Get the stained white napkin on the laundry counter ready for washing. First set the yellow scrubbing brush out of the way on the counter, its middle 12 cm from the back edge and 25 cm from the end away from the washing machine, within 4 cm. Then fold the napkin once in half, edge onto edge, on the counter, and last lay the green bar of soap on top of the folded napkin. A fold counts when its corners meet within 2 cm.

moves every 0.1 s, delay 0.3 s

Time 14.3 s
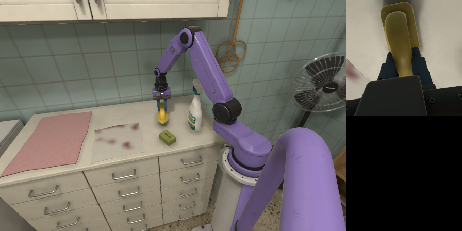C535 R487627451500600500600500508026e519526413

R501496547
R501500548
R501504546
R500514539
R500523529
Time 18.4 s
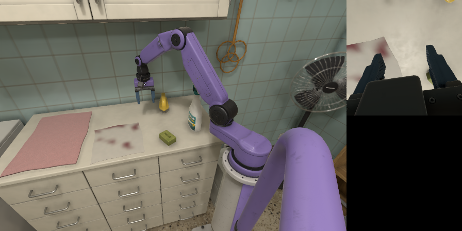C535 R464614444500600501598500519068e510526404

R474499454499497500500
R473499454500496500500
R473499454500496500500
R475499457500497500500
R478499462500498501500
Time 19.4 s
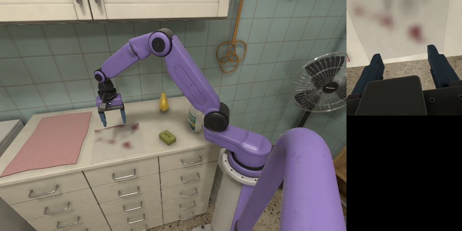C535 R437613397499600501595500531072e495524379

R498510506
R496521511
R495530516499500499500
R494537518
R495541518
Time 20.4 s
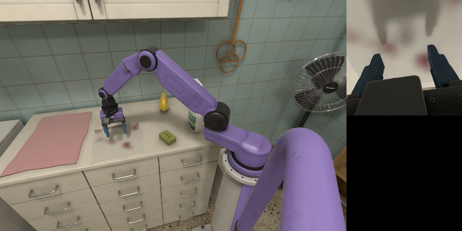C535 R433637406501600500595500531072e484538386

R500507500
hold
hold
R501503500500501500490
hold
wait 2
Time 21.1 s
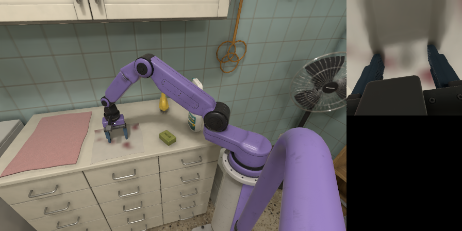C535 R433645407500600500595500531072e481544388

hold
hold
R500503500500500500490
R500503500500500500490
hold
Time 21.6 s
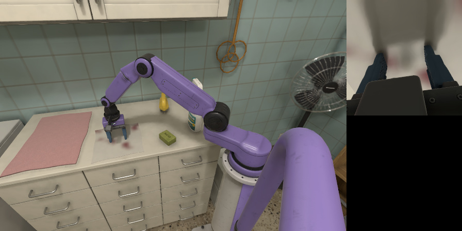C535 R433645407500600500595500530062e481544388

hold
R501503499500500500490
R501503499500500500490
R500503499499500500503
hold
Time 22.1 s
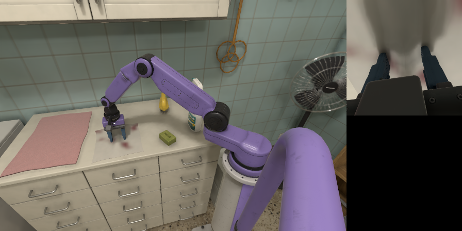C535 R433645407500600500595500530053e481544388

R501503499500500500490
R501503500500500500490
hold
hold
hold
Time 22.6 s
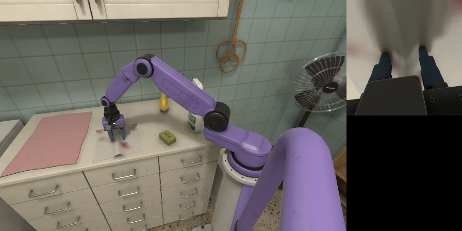C535 R433645407500600500595500530046e481544388

hold
R501503499500500500490
R501503499500500500490
R501503499500500500490
hold
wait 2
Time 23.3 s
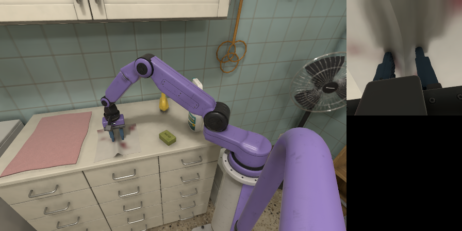C535 R432645407500600500595500530035e481544388

R501503499499500500490
R501503499499500500490
hold
hold
hold
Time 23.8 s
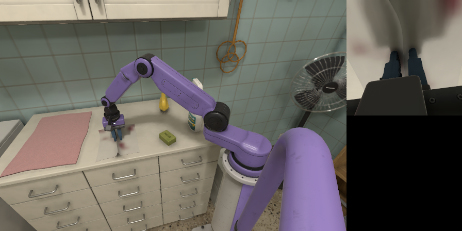C535 R433645407500600500595500530016e481544388

hold
R500503499500500499495
hold
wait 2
R501502499500500500497
hold
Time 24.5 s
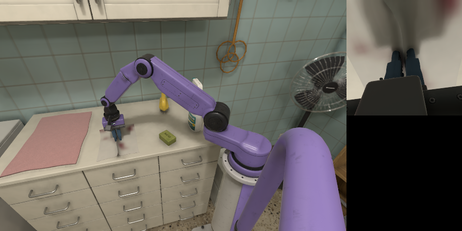C535 R433645407500600500595500530011e481544388

hold
hold
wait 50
R497497492496499502500
R492487478489498505500e507494502
R487477480490495507500
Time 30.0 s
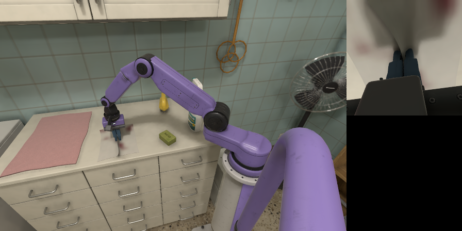C535 R433645407500600500595500530007e481544388

R485473497496490508500
R488474506502486506500
R494476504507486501500
R506479503508486498500
R523482508507486499500
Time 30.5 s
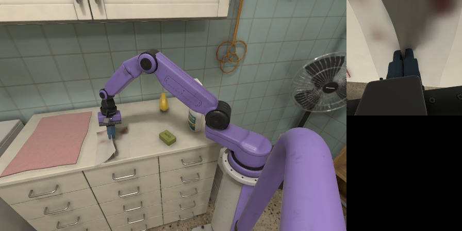C535 R427635402490599489590514540007e484541389

R535487514501489500500
R539492515494495501500
R541499515490501504500
R540508515490506509500
R537514517493510512500
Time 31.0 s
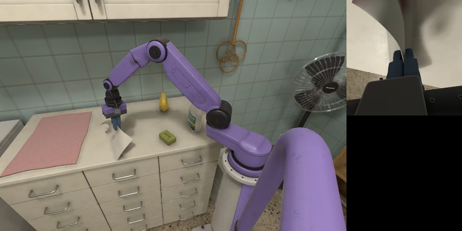C535 R437625406492600495578510562006e492531388

R533518521496513513500
R527520522498514511500
R522522519500513508500
R518523516502513506500e513511517
R513520522503515504500
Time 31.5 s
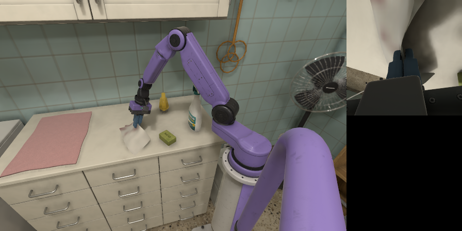C535 R457632416471594485583533545006e509525400

R509515529504516503518
R504508521503511502500
R501502507
hold
hold
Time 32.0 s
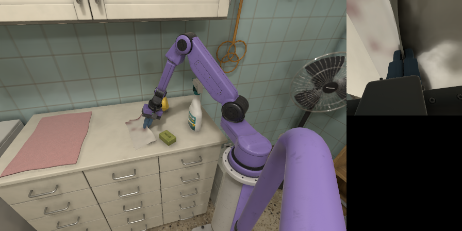C535 R465642429460592499589539524006e515531410

hold
hold
hold
R507496500500500495504
R516493500500500490512
R518490499500500488500
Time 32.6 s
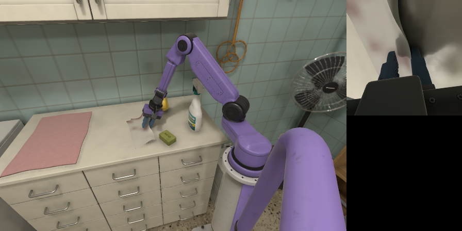C535 R465642429460592500589539523024e516531410

R515486499500500488500
R514484499500500489500
R505487503500499491512
R483494508499497495500
R465498510498495499514
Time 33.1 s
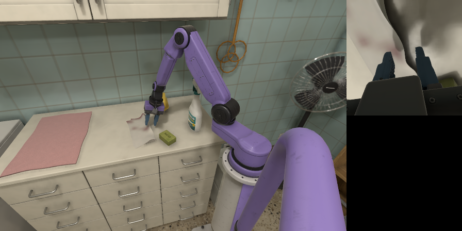C535 R472636429477597500595523523036e513525406

R458499511498494501500
R456498512499494501514
R455498512499494501500
R456501512498494502504
R459505513498494502500
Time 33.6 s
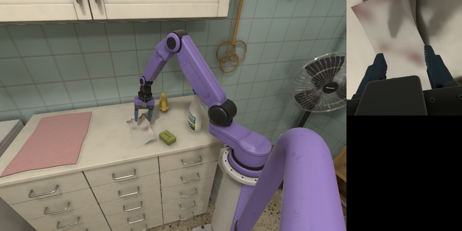C535 R459633434482598496594518530075e507529405

R469511513499496501500
R488520510
R506521508
R518511509
R524502511
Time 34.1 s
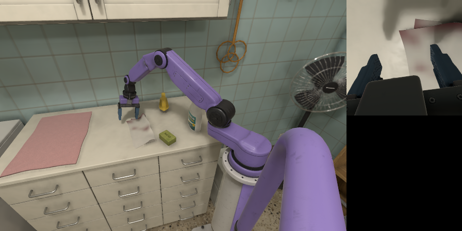C535 R439637440482598491590520538080e494544410

R525500512
R525500510
R525500510
R521498509
R516494507
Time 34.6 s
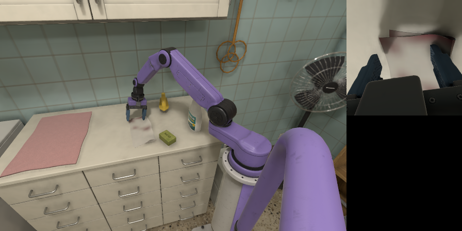C535 R449642446481598491590521538080e498544414

R510486505501500498500
R505477503503500494500
R501476501503500493500
R500487500
hold
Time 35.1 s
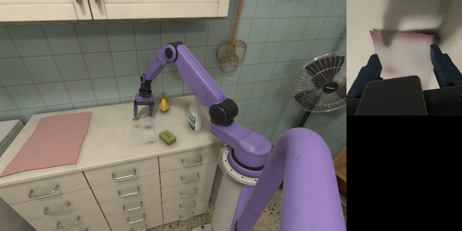C535 R458637450483598493591518538080e505540416

hold
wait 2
R504490494
R510481487
R519483477500499500500
R527489469500499499500
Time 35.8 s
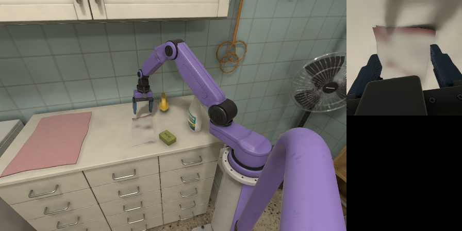C535 R459632450488599495591513539080e505537414

R531493464501496498500
R533496463501492497500
R533497463501491497500
R533497463502491497500
R532497463502491497500
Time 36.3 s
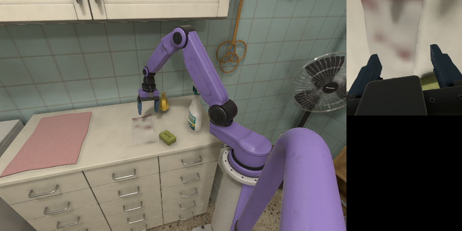C535 R470624436489599495590511542080e513523404

R532497463501491496500
R532497463501491496500
R531497464501492497500
R527497469501493497500
R521498477501494497500
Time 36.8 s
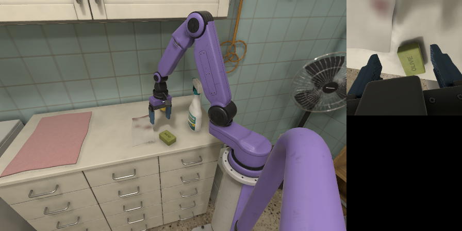C535 R486623418495600498583506556080e524513390

R512499487
hold
hold
hold
R495512505
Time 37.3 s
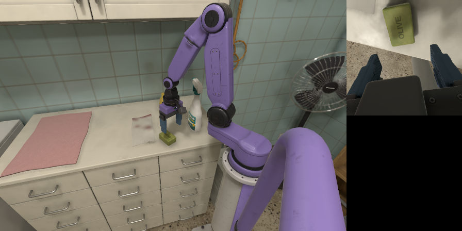C535 R501621401500600500575500566080e533509380

R489526509
R488536510
R490540509500501500500
R494535505
R497526502
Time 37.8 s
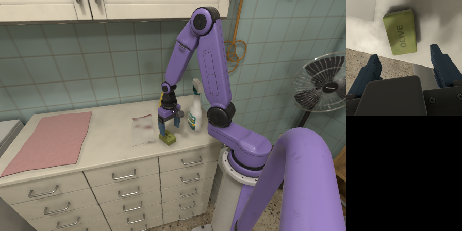C535 R498629404500600500575500566080e526511385

R499513501
hold
R500500500
R500500500500500500460
R500500500500500500460
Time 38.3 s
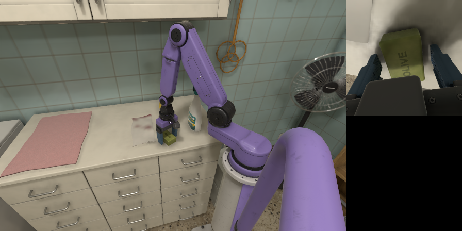C535 R496643406501600499576500566080e510521396

R500500500500500500460
R500500500500500500470
hold
hold
hold
hold
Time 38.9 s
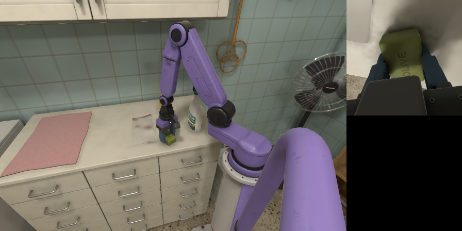C535 R496643406501600499576500566052e510521396

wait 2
R498486501
R494473504
R481472512
R468478520
R461488525
R458497527
R456501528
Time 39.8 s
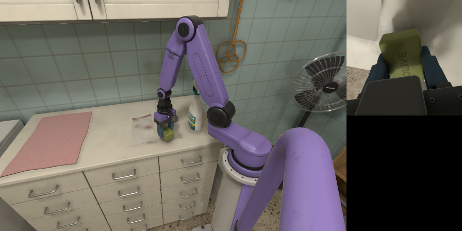C535 R492634408500600500576500566052e515517392

R458503528
R464513524
R471523519
R483524510
R494520504501500501521
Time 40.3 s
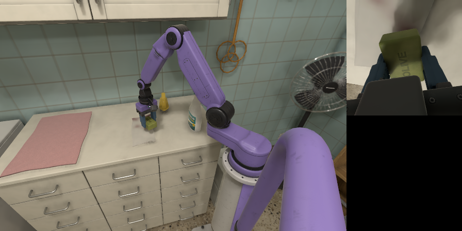C535 R469632423501600499576500566052e505525397

R499511501
R500503500
hold
hold
hold
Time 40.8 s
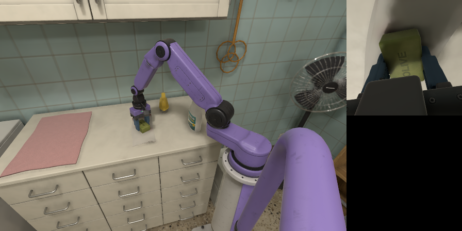C535 R461643428501600500576500566063e497535403

R500490500
R500478500
R500468500
R500462500
R500461500
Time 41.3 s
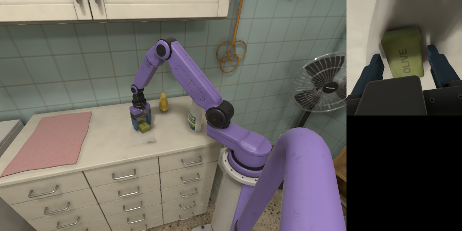C535 R461639428500600500576500566073e497534402

R500464500
R500471500
R500479500
R500489500
R500497500
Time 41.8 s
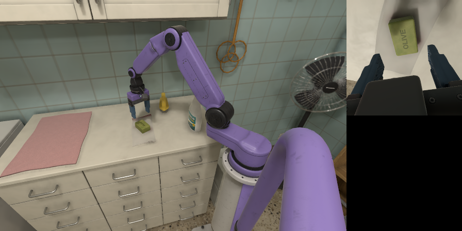C535 R461619428500600500576500566073e505524397

hold
hold
hold
hold
hold
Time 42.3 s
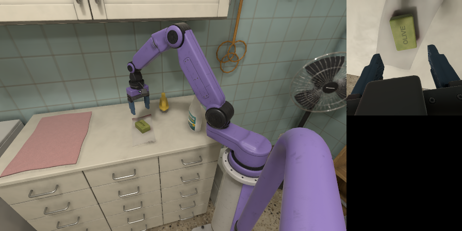C535 R461615428500600500576500566073e507522395

hold
hold
hold
hold
hold
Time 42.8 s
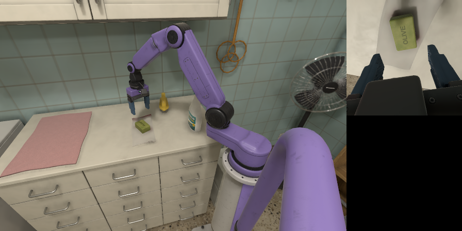C535 R461615428500600500576500566073e507522395

done
